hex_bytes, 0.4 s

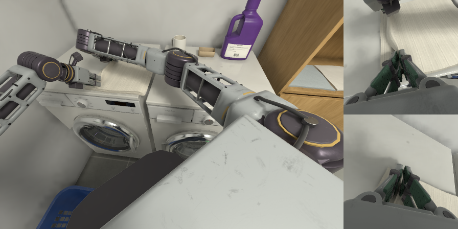R -329 385 730, 4 66 75, 100 -8 1, 6. L -355 385 511, 14 73 67, 99 -8 -13, 5. Camera 421, 0 78 63, 100 0 0

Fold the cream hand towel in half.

82A8237D67F27FD7EDFFF82281F7DE800800800F67
